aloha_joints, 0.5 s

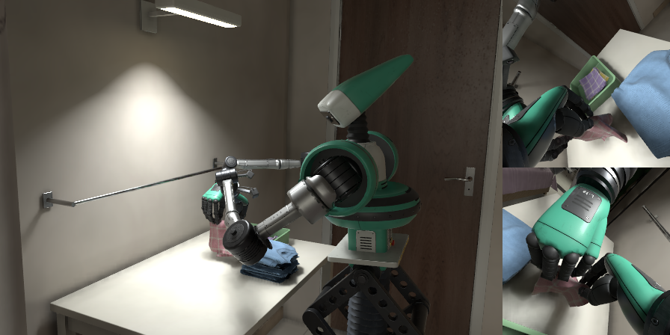R joints 81 36 -79 77 109 -65 -54, 543 -74 968, 1 3 -100, 5 100 3, 0, tips 15 36 125, 21 51 126, 4 50 126, -13 47 122, -28 49 109. L joints 51 17 -49 99 -117 77 141, 461 -71 968, 21 -6 -98, 6 100 -4, 0, tips 13 -37 125, 21 -54 126, 4 -50 127, -12 -47 121, -27 -49 109. Torso joints 294. Base. Camera -242 1321 1414, 42 -90 -15, -91 -42 1
[0.893, 0.299, -0.850, 1.725, -2.037, 1.336, 2.457, 0.00, 0.013, -0.037, 0.125, 0.021, -0.054, 0.126, 0.004, -0.050, 0.127, -0.012, -0.047, 0.121, -0.027, -0.049, 0.109, 1.414, 0.634, -1.377, 1.344, 1.902, -1.138, -0.942, 0.00, 0.015, 0.036, 0.125, 0.021, 0.051, 0.126, 0.004, 0.050, 0.126, -0.013, 0.047, 0.122, -0.028, 0.049, 0.109, 0.294, 0.000, 0.000, 0.000]

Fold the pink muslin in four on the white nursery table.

[0.896, 0.205, -0.914, 1.655, -2.109, 1.288, 2.488, 0.00, 0.016, -0.056, 0.118, 0.020, -0.044, 0.122, 0.004, -0.042, 0.123, -0.012, -0.048, 0.122, -0.027, -0.049, 0.109, 1.376, 0.727, -1.371, 1.372, 1.929, -1.143, -1.022, 0.00, 0.017, 0.055, 0.118, 0.020, 0.041, 0.121, 0.005, 0.045, 0.123, -0.013, 0.048, 0.122, -0.028, 0.049, 0.109, 0.295, 0.000, 0.000, 0.000]
